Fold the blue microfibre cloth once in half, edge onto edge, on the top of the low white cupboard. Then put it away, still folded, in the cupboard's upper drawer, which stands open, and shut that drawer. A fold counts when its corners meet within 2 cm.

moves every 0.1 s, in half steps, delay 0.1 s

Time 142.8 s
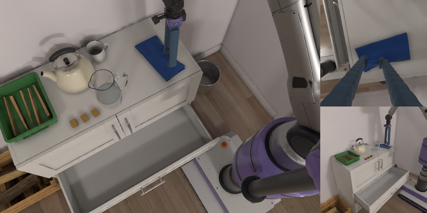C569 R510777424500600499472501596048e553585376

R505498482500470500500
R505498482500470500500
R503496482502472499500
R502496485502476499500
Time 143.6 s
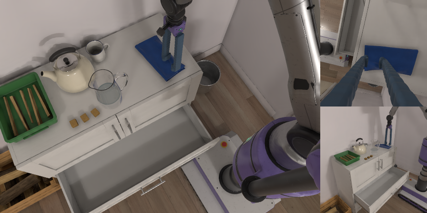C569 R512778417500600500439500579048e553582372

hold
hold
hold
R501502497
R499510498
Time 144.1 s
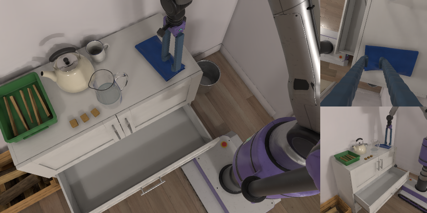C569 R512778417500600500438500578048e552583372

R499516498
R500520500
R502522499
R500522500
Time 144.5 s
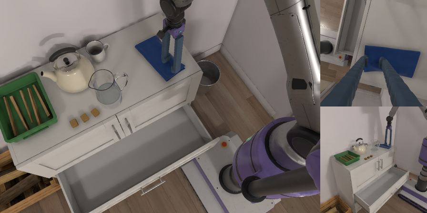C569 R511783417500600500438500578048e550586374

R499516498
R499510498
R499502498
hold
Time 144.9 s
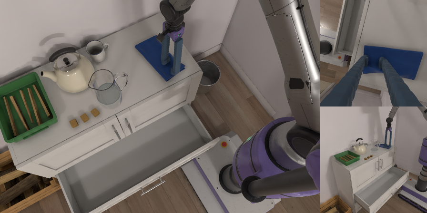C569 R511787417500600500438500578048e549588376

hold
hold
R502496499500500500490
R502496499500500500490
R502496499500500500490
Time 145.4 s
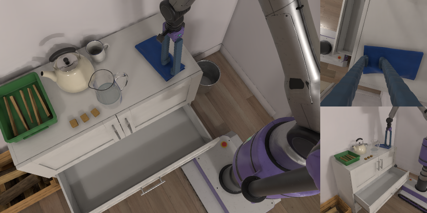C569 R511786417500600500438500578043e549588376

hold
R499498498
hold
hold
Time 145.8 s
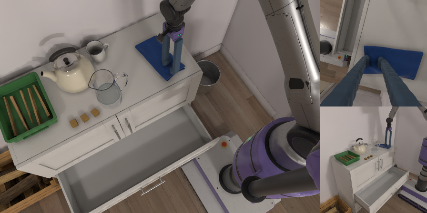C569 R511787417500600500438500578038e549588376

hold
hold
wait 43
R502496499500500500492
hold
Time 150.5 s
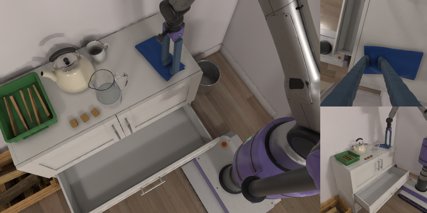C569 R511787417500600500438500578038e549588376

hold
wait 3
R499496498500500500492
hold
hold
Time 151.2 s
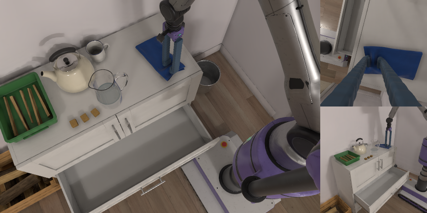C569 R511786417500600500438500578022e549588376

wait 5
R501496497500500500492
hold
hold
hold
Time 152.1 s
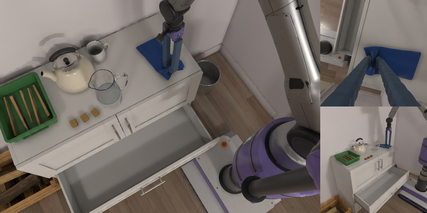C569 R511786417500600500438500578014e549588376

hold
hold
R502496499500500500493
R502496499500500500493
R500498500500500500493
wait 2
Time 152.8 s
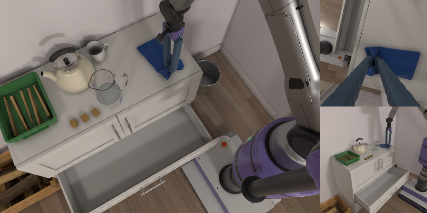C569 R511787417500600500438500578008e549588376

hold
hold
R501496497
hold
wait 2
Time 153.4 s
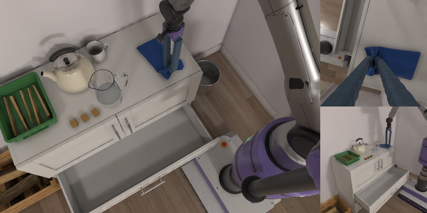C569 R511787417500600500438500578008e549588376

hold
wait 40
R500490500
R501484502
R499478503
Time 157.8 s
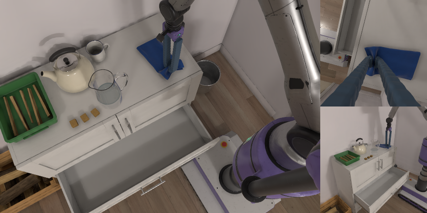C569 R511786417500600500438500578008e549587375

R495472506
R495464506
R497458505
R497452503
